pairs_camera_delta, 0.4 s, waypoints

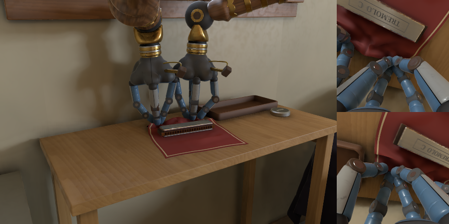R 70 4 914, -6 96 27, -100 -6 -3, 18, tips 0 -27 178, 10 -2 180, 1 11 183, -5 -4 181. L -33 17 874, 8 94 32, 2 32 -95, 0, tips 0 9 180, 7 -2 182, -3 -10 181, -10 1 176. Base. Camera 1059, -1 -96 -29

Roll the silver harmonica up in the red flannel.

R: position x=+8 y=-22 z=-26 rotation rx=+0.0 ry=+0.0 rz=-0.1 grip=-14 thumb thumb_x=+0 thumb_y=+3 thumb_z=+1 index index_x=-7 index_y=+2 index_z=+0 middle middle_x=-1 middle_y=-9 middle_z=-3 ring ring_x=+3 ring_y=+3 ring_z=-1 | L: position x=+9 y=-21 z=-27 rotation rx=-0.2 ry=+0.0 rz=+0.1 grip=-1 thumb thumb_x=+0 thumb_y=-18 thumb_z=-11 index index_x=-29 index_y=+1 index_z=-18 middle middle_x=+3 middle_y=+28 middle_z=-19 ring ring_x=+16 ring_y=-2 ring_z=-11 | base forward=+0 left=+0 turn_left=+0.0
